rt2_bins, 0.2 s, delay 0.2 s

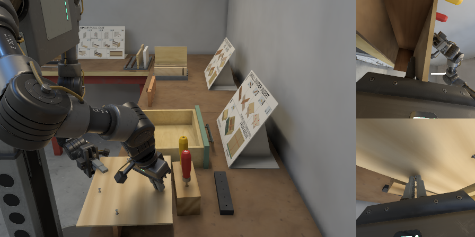R 461 -271 908, 23 29 -93, -79 61 -1, 7. L 271 -172 888, 68 -73 0, 0 0 100, 5. Base. Camera 530 -995 1469, -1 91 -42, 100 2 0

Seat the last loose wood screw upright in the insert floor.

0 128 128 129 127 127 95 200 128 128 128 128 128 128 255 128 128 128
